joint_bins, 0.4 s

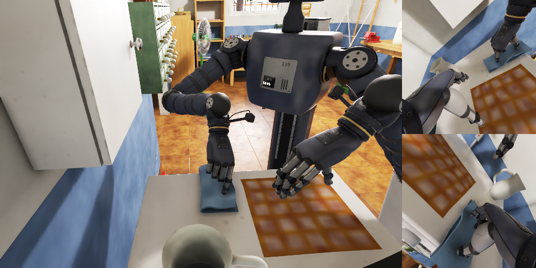R joints 59 21 -69 110 41 -77 22, 492 34 870, 14 -11 -98, 60 80 -1, 57, tips 15 -4 124, 15 93 126, 6 43 74, -10 40 65, -22 39 59. L joints 35 42 -5 117 66 -98 -4, 497 260 987, 4 -3 -100, -79 62 -5, 96, tips 15 12 123, 21 -106 124, 4 -106 125, -13 -107 122, -28 -104 102. Torso joints 643. Camera 923 362 1321, -64 -60 -48, -67 74 -2

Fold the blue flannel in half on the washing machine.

128 128 128 128 128 128 128 69 128 149 129 128 107 129 128 128 126 128 128 126 128 128 127 128 128 128 128 128 128 128 255 128 128 128 128 128 128 128 128 128 128 128 128 128 128 128 128
